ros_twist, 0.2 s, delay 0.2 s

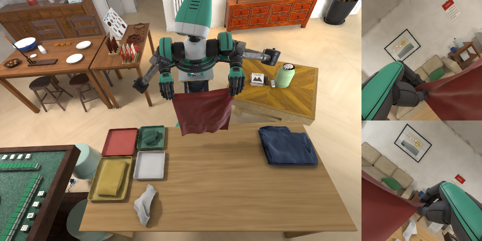R 500 -148 438, 57 8 -82, 81 11 58, 0, tips 14 53 122, 21 65 125, 4 65 125, -12 63 121, -27 65 109. L 510 171 448, 57 -8 -82, -81 12 -58, 0, tips 15 -40 125, 23 -51 126, 4 -50 126, -13 -47 121, -28 -49 109. Base. Camera 1188 -31 1108, -61 -8 -79, -1 100 -9

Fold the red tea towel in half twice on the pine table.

right_twist: {linear: {x: 0.000, y: 0.000, z: 0.000}, angular: {x: 0.00, y: 0.00, z: 0.00}}
right_gripper: {position: 0.000}
right_thumb: {thumb_x: 0.000, thumb_y: 0.000, thumb_z: 0.000}
right_index: {index_x: 0.000, index_y: 0.000, index_z: 0.000}
right_middle: {middle_x: 0.000, middle_y: 0.000, middle_z: 0.000}
right_ring: {ring_x: 0.000, ring_y: 0.000, ring_z: 0.000}
right_little: {little_x: 0.000, little_y: 0.000, little_z: 0.000}
left_twist: {linear: {x: 0.000, y: 0.000, z: 0.000}, angular: {x: 0.00, y: 0.00, z: 0.00}}
left_gripper: {position: 0.000}
left_thumb: {thumb_x: 0.000, thumb_y: 0.000, thumb_z: 0.000}
left_index: {index_x: 0.000, index_y: 0.000, index_z: 0.000}
left_middle: {middle_x: 0.000, middle_y: 0.000, middle_z: 0.000}
left_ring: {ring_x: 0.000, ring_y: 0.000, ring_z: 0.000}
left_little: {little_x: 0.000, little_y: 0.000, little_z: 0.000}
cmd_vel: {linear: {x: 0.000, y: 0.000}, angular: {z: 0.00}}
